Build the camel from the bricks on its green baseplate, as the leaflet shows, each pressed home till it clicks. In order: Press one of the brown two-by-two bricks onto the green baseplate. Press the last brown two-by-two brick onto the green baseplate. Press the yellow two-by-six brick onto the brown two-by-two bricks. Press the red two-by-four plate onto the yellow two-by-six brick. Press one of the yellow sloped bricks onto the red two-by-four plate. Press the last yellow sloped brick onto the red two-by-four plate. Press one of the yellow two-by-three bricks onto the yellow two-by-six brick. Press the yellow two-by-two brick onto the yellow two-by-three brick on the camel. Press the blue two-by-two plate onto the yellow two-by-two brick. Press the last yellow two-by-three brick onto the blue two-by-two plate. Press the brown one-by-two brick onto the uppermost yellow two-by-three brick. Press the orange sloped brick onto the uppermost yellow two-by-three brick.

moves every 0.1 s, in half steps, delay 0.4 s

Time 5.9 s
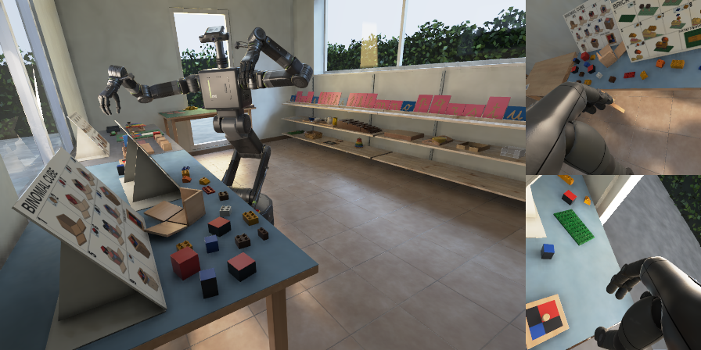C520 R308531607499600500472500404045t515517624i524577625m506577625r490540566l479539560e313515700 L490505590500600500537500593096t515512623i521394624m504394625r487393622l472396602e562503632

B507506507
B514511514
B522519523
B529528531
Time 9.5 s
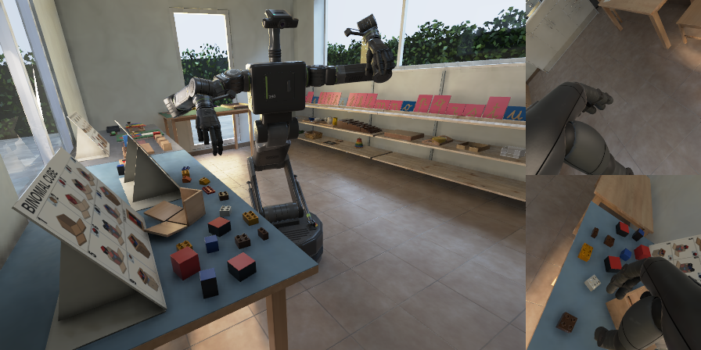C520 R457561472499600499528500404045t515517624i524577625m506577625r490540566l479539560e404526559 L618504556500600500481500598096t515512623i521394624m504394625r487393622l472396602e653503628

R502552499
R502534499
R502516499
hold
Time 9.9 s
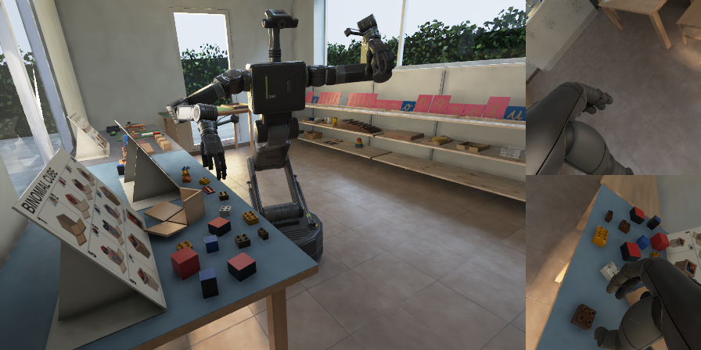C520 R457581472499600500529500404045t515517624i524577625m506577625r490540566l479539560e405532560 L618504556500600500481500598096t515512623i521394624m504394625r487393622l472396602e653503628

R500498500
hold
hold
hold
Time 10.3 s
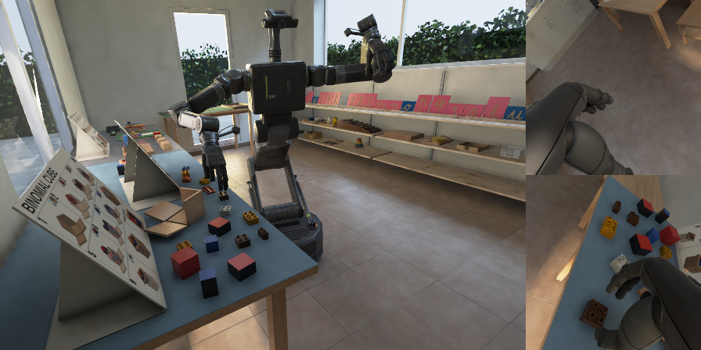C520 R458588472499600500529500404045t515517624i524577625m506577625r490540566l479539560e406534560 L618504556500600500481500598096t515512623i521394624m504394625r487393622l472396602e653503628

R500508500500498500500
R502518499500496500500
R502528499
R504526499500496500500
R502524499500498500500
R503520501
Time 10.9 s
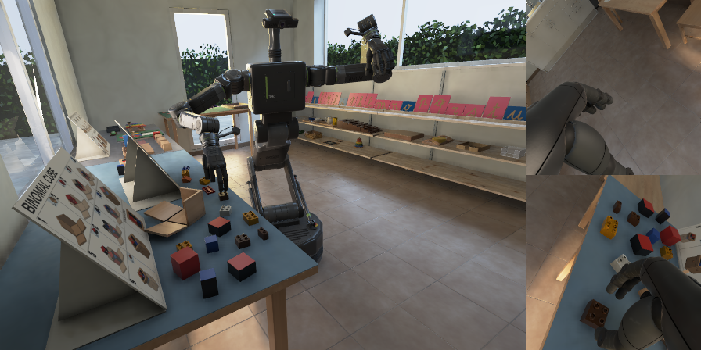C520 R458589472499600500530500405045t515517624i524577625m506577625r490540566l479539560e407535560 L618504556500600500481500598096t515512623i521394624m504394625r487393622l472396602e653503628

R501516502
R499510503
hold
hold
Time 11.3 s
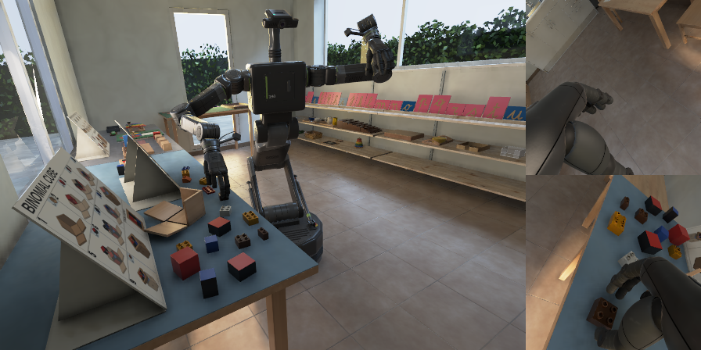C520 R458595471499600500531500405045t515517624i524577625m506577625r490540566l479539560e408537560 L618504556500600500481500598096t515512623i521394624m504394625r487393622l472396602e653503628

hold
Rt500503500i500498500m500498500
Rt500506500i500496500m500496500
Rm500496500
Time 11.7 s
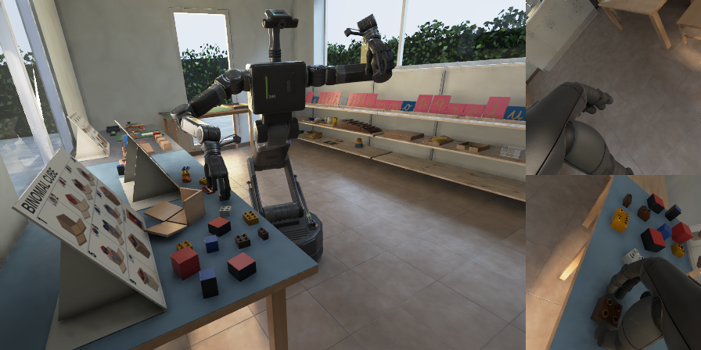C520 R458596471499600500531500405045t515517624i524577625m506577625r490540566l479539560e408537560 L618504556500600500481500598096t515512623i521394624m504394625r487393622l472396602e653503628

Rt500504500i500496500m500496500
Rt500503500i500496500m500496500
Rt500503500m500496500
Rt500503500i500496500m500496500
Rt500503500m500496500
R501496502t500499500i500496500m500499500
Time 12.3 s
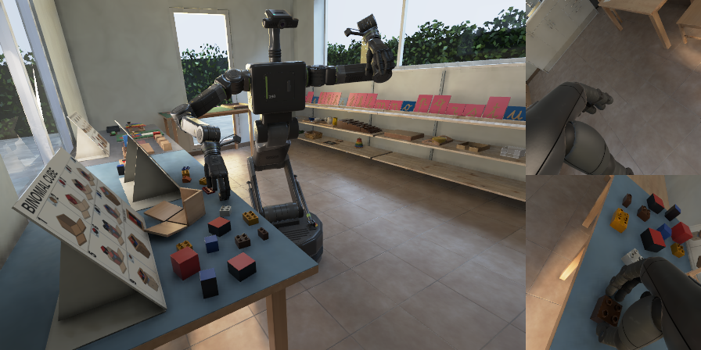C520 R458596471499600500531500405034t515523624i524572625m506572625r490540566l479539560e408537560 L618504556500600500481500598096t515512623i521394624m504394625r487393622l472396602e653503628

R500484500t501512497i499496499m500495498r500500499l500500499
R500468500t502527491i499490497m500489495r500500497l500500497
R499446498t504538485i498484495m499484493l501500497
R502430499t503535486r500500497
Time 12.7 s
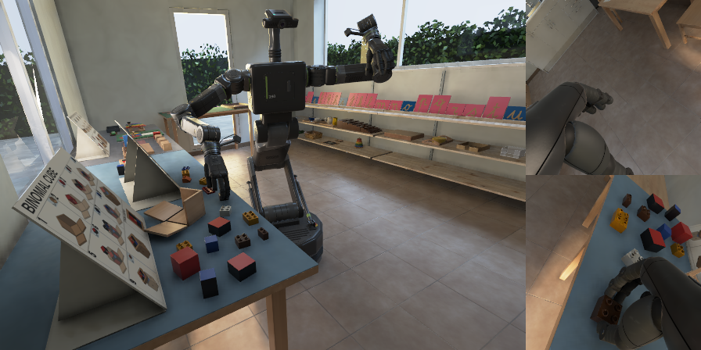C520 R458596471499600500531500405029t515524624i524568625m506568625r490540566l479539560e408537560 L618504556500600500481500598096t515512623i521394624m504394625r487393622l472396602e653503628

R502410499t503535486i498482494m499482493r500500497l501501497
R501392502
R498382501r500500497l500500498e490454489
R498376501m500483493r500501497l500500498
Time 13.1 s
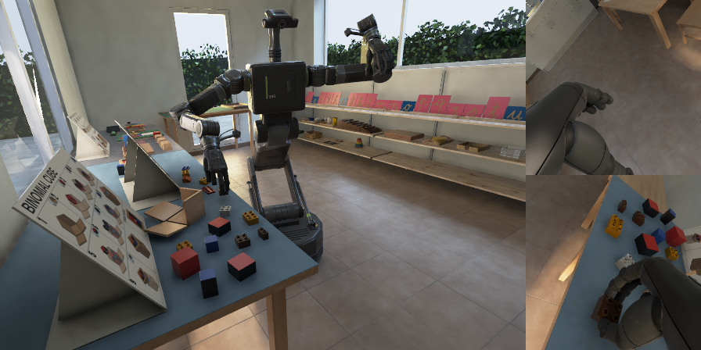C520 R458587471499600500531500405025t516527624i523568625m506568624r490540563l479539557e407534560 L618504556500600500481500598096t515512623i521394624m504394625r487393622l472396602e653503628

R498374501
R499374503r500501498l500501498
R501374502
R501372502
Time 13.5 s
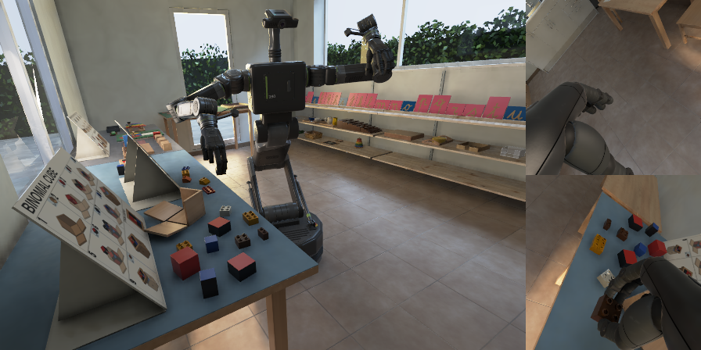C520 R458566471499600499531500405025t515527624i524568625m506567625r490540559l479540554e405526558 L618504556500600500481500598096t515512623i521394624m504394625r487393622l472396602e653503628

R501372504r499501499l500501499
R499374504
R498384505e518450477
R497398503r500501499
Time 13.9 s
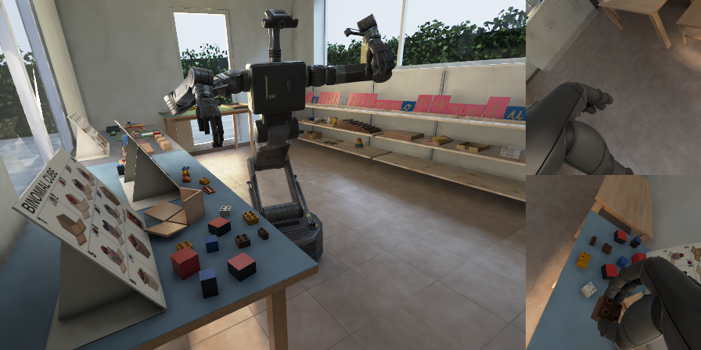C520 R458541471499600500531500405025t515527624i524568625m506567625r490541557l479541552e407519554 L618504556500600500481500598096t515512623i521394624m504394625r487393622l472396602e653503628

R499418503
R503440501499500498500
R503466501
hold
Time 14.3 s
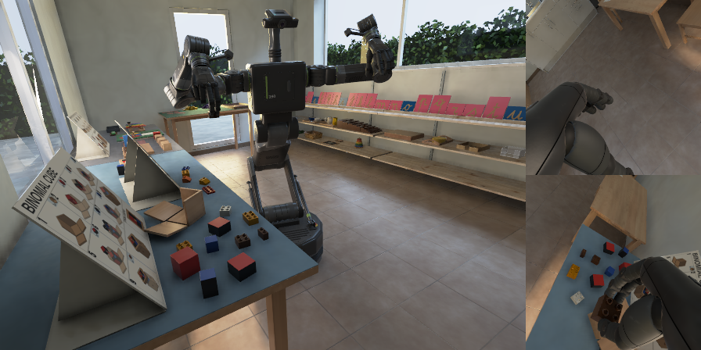C520 R458519472499600500531500405025t515527624i524568625m506567625r490542556l478542551e410510549 L618504556500600500481500598096t515512623i521394624m504394625r487393622l472396602e653503628

hold
hold
hold
hold
